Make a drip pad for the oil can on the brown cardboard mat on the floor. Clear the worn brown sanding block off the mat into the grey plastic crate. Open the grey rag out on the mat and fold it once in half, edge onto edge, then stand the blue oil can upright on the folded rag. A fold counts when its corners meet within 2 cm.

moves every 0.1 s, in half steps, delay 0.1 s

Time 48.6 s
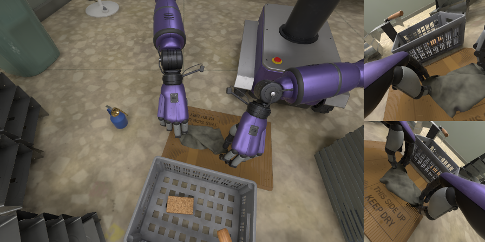C558 R499685360500600500505500400031t526553717i541609719m511611719r483570614l462569599e485567506 L555691327479598504519500598030t526447718i542391719m511391719r483429615l462432604e694584372

Rl501500503 Lt500496500i500505500m500505500
Rl501500502 Lt500496500i500505500m500505500
Rl501499502 Lt500496500i500505500m500505500
Lt500496500i500505500m500505500
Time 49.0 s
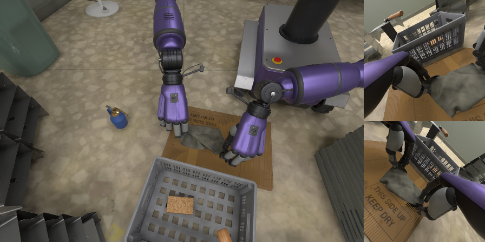C558 R499685360500600500505500400032t527552718i541611719m511611719r483570616l462569603e485567506 L555691327479598504519500598018t527442718i542397720m511398720r483429615l462432604e694584372

Lt500496500i500506500m500506500
Lt499496500i500506500m500506500
Lt499496500i500506500m500506500
Lt500496500i500506500m500506500
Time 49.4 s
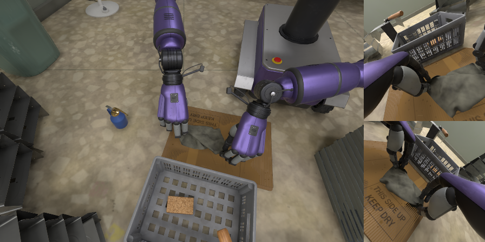C558 R499685360500600500505500400032t527552718i541611719m511611719r483570616l463568604e485567506 L555691327479598504519500598006t526437718i542404720m511405720r483429615l462432604e694584372

Lt500496500i500506500m500506500
Lt500495500i500506499m500505499
Lt500495500
Lt500495500
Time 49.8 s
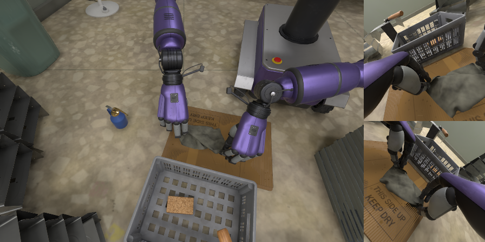C558 R499685360500600500505500400032t527552718i541611719m511611719r483570616l463568604e485567506 L555691327479598504519500598000t526433718i542411720m511411720r483429615l462432604e694584372

Lt500498499i499501500
Lt501488496i498506498m500507497r500500497l501499497
Lt502478492i497511496m499512494r500500495l501499495
Lt503472490i496513495m498514493r500500495
Lr500500495l501499496
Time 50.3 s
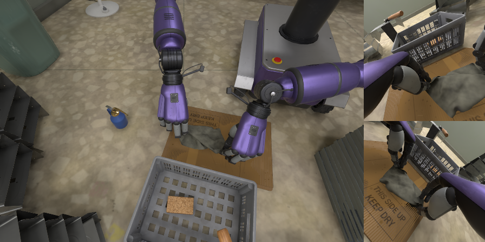C558 R499685360500600500505500400032t527552718i541611719m511611719r483570616l463568604e485567506 L555691327479598504519500598000t526432718i542412719m511411720r483429613l463431602e694584372

Lr500499495l501499496
Lr500499495l501499496
Lm500512494r499499495l501499496
Lr499499495l500499496
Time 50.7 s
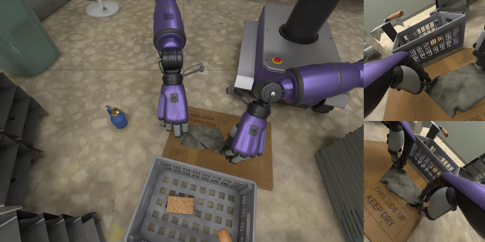C558 R499685360500600500505500400032t527552718i541611719m511611719r483570616l463568604e485567506 L555691327479598504519500598000t526432718i541413719m510413719r483429606l463430596e694584372

Lr499499495l500499496
Lr500499496l500499496
Lr500498497l500499497
Ll500499498
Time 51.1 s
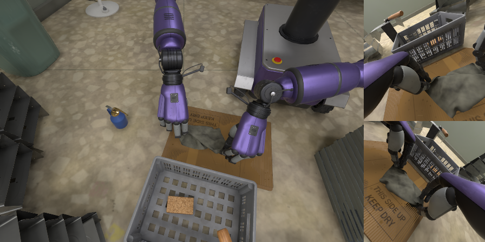C558 R499685360500600500505500400032t527552718i541611719m511611719r483570616l463568604e485567506 L555691327479598504519500598000t526432718i541413719m511413719r483428600l462428591e694584372

Lr499497498l500499499
hold
Lr499498499
hold
hold
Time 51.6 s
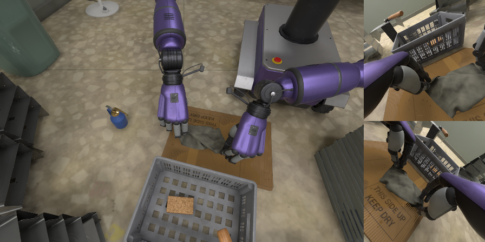C558 R499685360500600500505500400032t527552718i541611719m511611719r483570616l463568604e485567506 L555691327479598504519500598000t526432718i541413719m511413719r482425598l461427589e694584372

hold
hold
hold
hold
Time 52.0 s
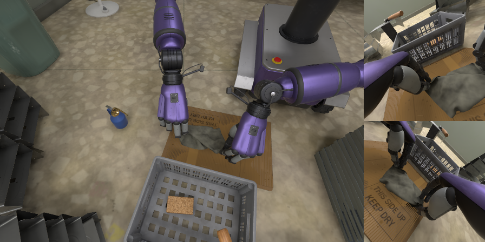C558 R499685360500600500505500400032t527552718i541611719m511611719r483570616l463568604e485567506 L555691327479598504519500598000t526432718i541413719m511413719r482425598l461427589e694584372

hold
hold
hold
hold
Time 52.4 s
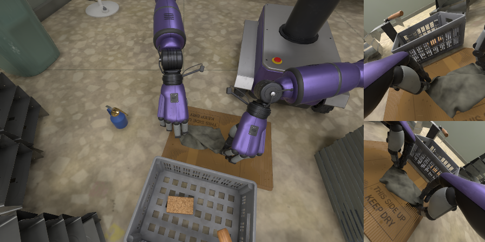C558 R499685360500600500505500400032t527552718i541611719m511611719r483570616l463568604e485567506 L555691327479598504519500598000t526432718i541413719m511413719r482425598l461427589e694584372

hold
hold
hold
hold
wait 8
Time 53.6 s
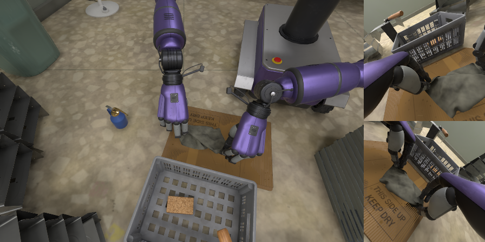C558 R499685360500600500505500400032t527552718i541611719m511611719r483570616l463568604e485567506 L555691327479598504519500598000t526432718i541413719m511413719r482425598l461427589e694584372

hold
hold
hold
hold
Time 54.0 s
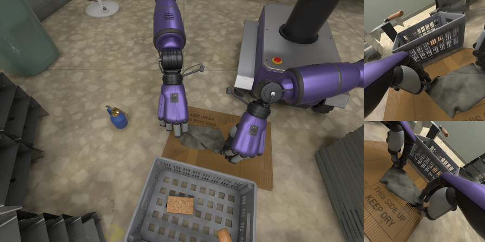C558 R499685360500600500505500400032t527552718i541611719m511611719r483570616l463568604e485567506 L555691327479598504519500598000t527432718i541412719m511413719r482425598l461427589e694584372

hold
hold
hold
hold
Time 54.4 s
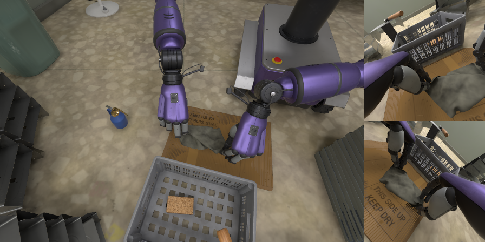C558 R499685360500600500505500400032t527552718i541611719m511611719r483570616l463568604e485567506 L555691327479598504519500598000t527432718i541412719m511413719r482425598l461427589e694584372

hold
hold
hold
R501474502 L500478500e497490483
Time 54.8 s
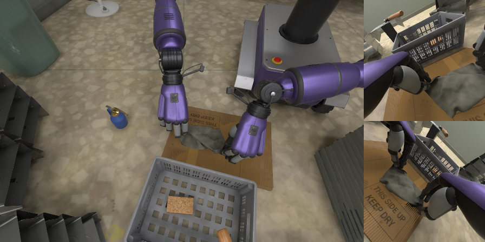C558 R499685360500600500505500400032t527552718i541611719m511611719r483570616l463568604e485567506 L555691327479598504519500598000t527432718i541412719m511413719r482425598l461427589e694584372

R498450505 L501458502e502480462
R493434513497496499500 L500444500e501472453
R492440527495488498500 L501450502e497468454
R490456535491478496500 L501460502e495476466
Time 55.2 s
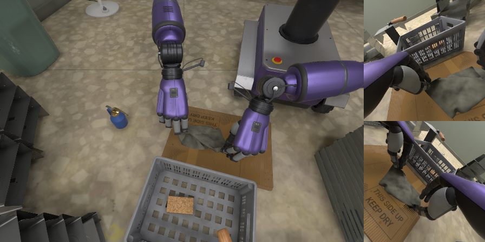C558 R498676361500600498506498400032t527552718i541611719m511612719r483570616l463568604e482562509 L555683327478598503518502598000t527432718i541412719m511413719r482425598l461427589e696581365

R487468539486474496500e430404502 L500466500
R485478538487474493500e437410494 L500482500
R489484538489478492500e435408474
R491486528493482495500e441416460
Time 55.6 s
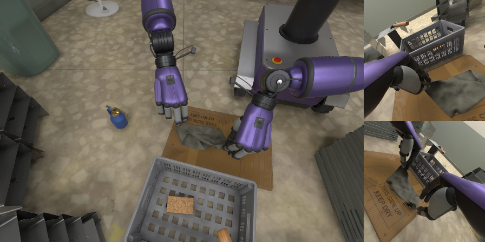C558 R497669368502599488523488403032t527552718i541611719m511612719r483570616l463568604e469543514 L555677328479598504518500598000t527432718i541412719m511413719r482425598l461427589e697578360

R489488522495488496500e457436460 L501498502
R488490516498494497500e473460467
R489494509
hold
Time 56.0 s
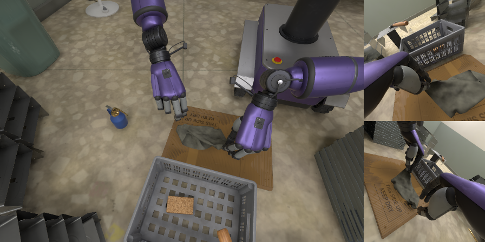C558 R495666372505598482532481407032t527552718i541611719m511612719r483570616l463568604e459526508 L555677327479598504519500598000t527432718i541412719m511413719r482425598l461427589e697578360

hold
hold
R499498503
hold
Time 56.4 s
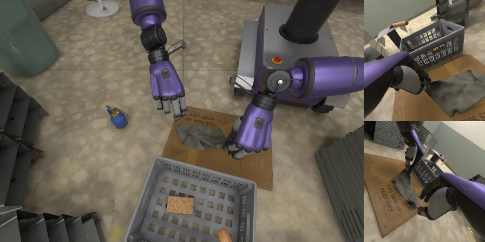C558 R494667372506598483532482407032t527552718i541611719m511612719r483570616l463568604e459526508 L555677328479598504519500598000t527432718i541412719m511413719r482425598l461427589e697578360

hold
hold
hold
hold
hold
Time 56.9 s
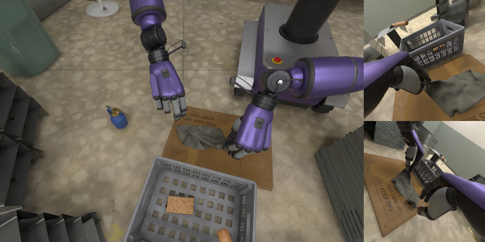C558 R494667372506598483532482407032t527552718i541611719m511612719r483570616l463568604e459526508 L555677328479598504519500598000t527432718i541412719m511413719r482425598l461427589e697578360

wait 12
Lt502472490
hold
hold
hold
hold
hold
hold
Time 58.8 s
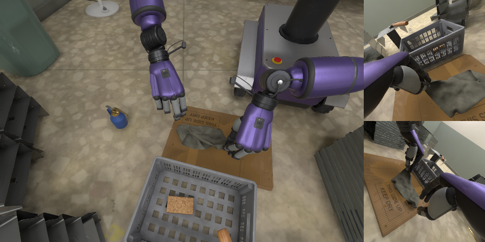C558 R494667372506598483532482407032t527552718i541611719m511612719r483570616l463568604e459526508 L555677328479598504519500598000t527432718i541412720m511413719r482425598l461427589e697578360

hold
hold
hold
hold
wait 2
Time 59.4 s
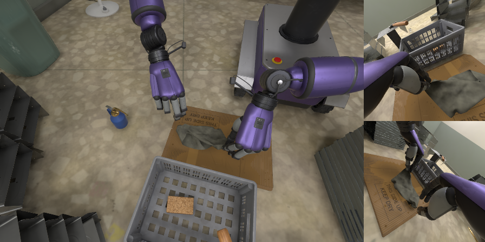C558 R494667372506598483532482407032t527552718i541611719m511612719r483570616l463568604e459526508 L555677328479598504519500598000t527432718i541412720m511413719r482425598l461427589e697578360

hold
hold
hold
hold
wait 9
